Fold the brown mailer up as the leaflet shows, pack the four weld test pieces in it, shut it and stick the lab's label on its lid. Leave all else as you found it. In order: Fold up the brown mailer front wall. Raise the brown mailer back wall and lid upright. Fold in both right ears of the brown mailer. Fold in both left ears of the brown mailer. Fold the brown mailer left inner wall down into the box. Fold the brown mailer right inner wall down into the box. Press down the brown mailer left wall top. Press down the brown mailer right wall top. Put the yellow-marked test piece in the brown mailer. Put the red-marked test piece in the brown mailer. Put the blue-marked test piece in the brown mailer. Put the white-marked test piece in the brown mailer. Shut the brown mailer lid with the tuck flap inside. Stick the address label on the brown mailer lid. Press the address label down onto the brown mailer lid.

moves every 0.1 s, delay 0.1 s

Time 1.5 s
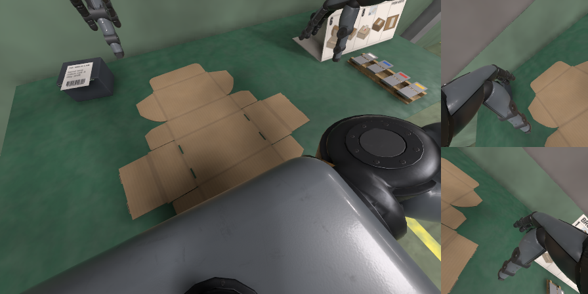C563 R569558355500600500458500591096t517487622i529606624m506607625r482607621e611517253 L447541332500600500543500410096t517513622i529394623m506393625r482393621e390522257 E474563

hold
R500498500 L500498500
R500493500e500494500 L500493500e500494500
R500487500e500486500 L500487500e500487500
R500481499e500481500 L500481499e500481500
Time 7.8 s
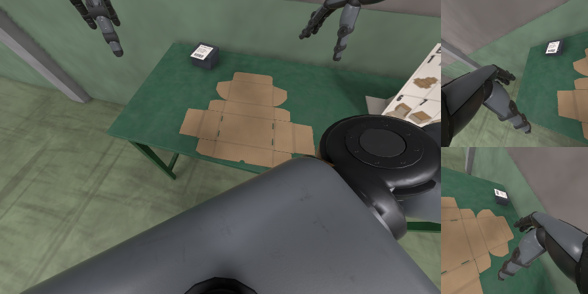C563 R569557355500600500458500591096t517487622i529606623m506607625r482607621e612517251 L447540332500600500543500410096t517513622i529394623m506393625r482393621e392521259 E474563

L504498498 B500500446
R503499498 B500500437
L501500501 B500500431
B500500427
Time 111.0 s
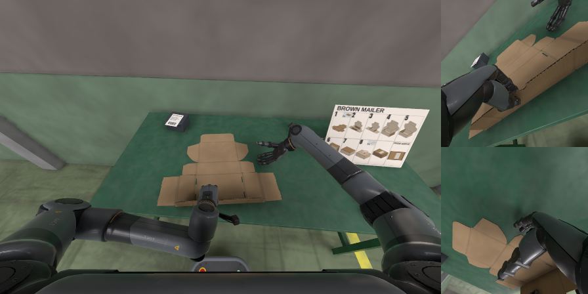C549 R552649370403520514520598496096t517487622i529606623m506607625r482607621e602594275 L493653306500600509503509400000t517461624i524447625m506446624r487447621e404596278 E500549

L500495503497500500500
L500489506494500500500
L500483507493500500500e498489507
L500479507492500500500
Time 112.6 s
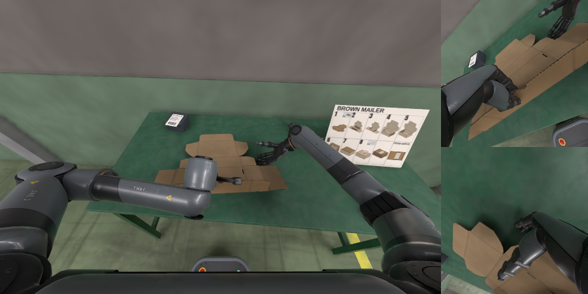C549 R551649370403520514520598496096t517487622i529606623m506607625r482607621e602594275 L493626312500599484502484401000t517461624i524447625m506446624r487447621e402580289 E500549

L500483503497499500500e499484507
L500484503497499500500
L500485502497500500500
L500486502
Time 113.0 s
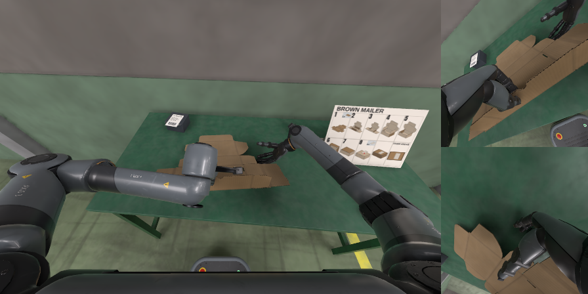C549 R551650370403520514520598496096t517487622i529606623m506607625r482607621e602594275 L493620313501598479503479402000t517461624i524447625m506446624r487447621e402575291 E500549

L500492502499500500500
L500497500
hold
hold
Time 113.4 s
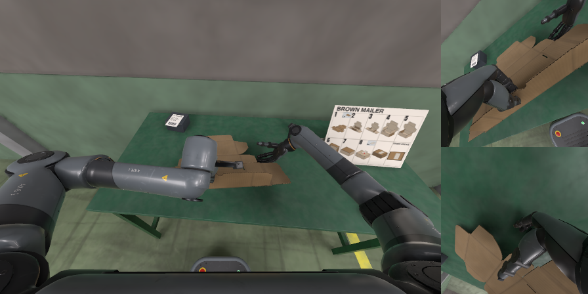C549 R551650370403520514520598496096t517487622i529606623m506607625r482607621e602594275 L493618314501598478503478402000t517461624i524447625m506446624r487447621e402575292 E500549

R492500510500499501500
R484499520500498502500 L500500500
R479499524500498502500
R479499523501498501500
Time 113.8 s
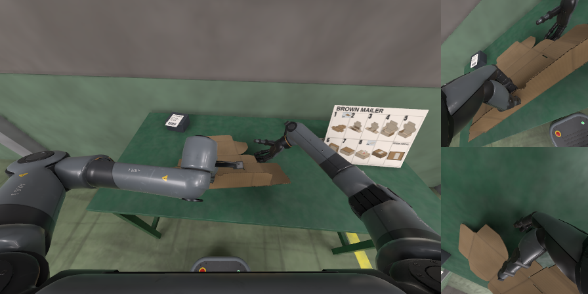C549 R546649377402518512517598497096t517487622i529606623m506607625r482607621e595594282 L493618314501598479503479402000t517461624i524447625m506446624r487447621e402575292 E500549

R478499515501498501500 L500500500
R476500506500499501500
R475500501500499501500
R475499502
